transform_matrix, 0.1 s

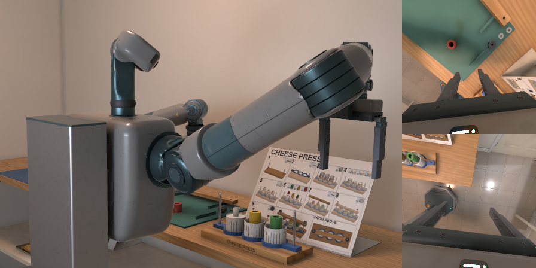R 352 -482 330, 0 0 -100, 0 -100 0, 128. L 555 254 144, 0 -1 -100, 79 -61 0, 56. Base. Camera -814 -1181 592, 69 71 -14, 72 -70 1
right matrix: 1.000 0.000 -0.001 0.352 0.000 -1.000 0.003 -0.482 -0.001 -0.003 -1.000 0.330; gripper: 0.128
left matrix: 0.608 0.794 -0.003 0.555 0.793 -0.608 -0.011 0.254 -0.010 0.004 -1.000 0.144; gripper: 0.056
base: 0.000 0.000 0.000

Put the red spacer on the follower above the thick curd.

right matrix: 1.000 0.000 -0.001 0.352 0.000 -1.000 0.001 -0.482 -0.001 -0.001 -1.000 0.330
left matrix: 0.607 0.794 0.000 0.563 0.794 -0.607 -0.004 0.322 -0.003 0.002 -1.000 0.119
